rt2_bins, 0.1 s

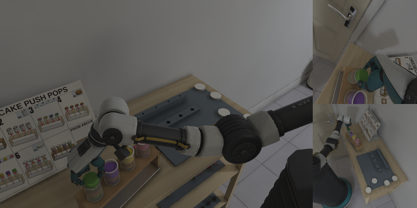R 683 -30 198, -2 -4 -100, 83 56 -4, 24, tips 15 19 124, 15 71 125, 7 45 64, -10 42 58, -22 41 52. Base. Camera 453 327 803, 9 -76 -65, -99 -12 1

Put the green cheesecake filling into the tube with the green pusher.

0 128 129 128 128 128 128 230 128 128 128 128 128 128 128 128 128 128 128 128 128 128 128 128 128 128
